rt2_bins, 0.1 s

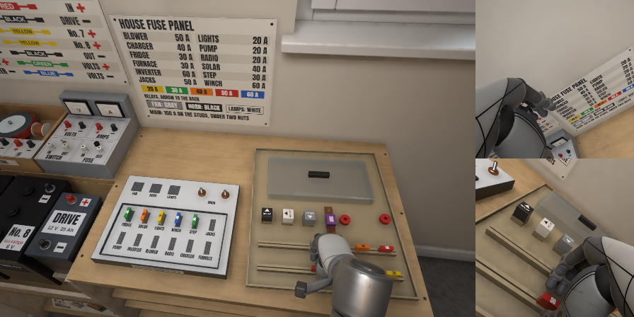R 497 -349 43, -1 0 -100, 100 -6 -1, 27, tips 15 29 134, 25 72 136, 7 72 135, -11 44 71. L 688 69 619, 0 0 -100, -100 0 0, 104, tips 9 10 133, 25 -112 135, 7 -113 135, -11 -113 131. Base. Camera 257 -187 711, 65 4 -76, 2 -100 -3

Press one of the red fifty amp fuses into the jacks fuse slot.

0 128 128 128 128 128 128 188 128 128 128 128 128 128 128 128 128 128 128 128 128 128 128 128 128 128 0 128 128 128 128 128 128 128 128 128 128 128 128 128 128 128
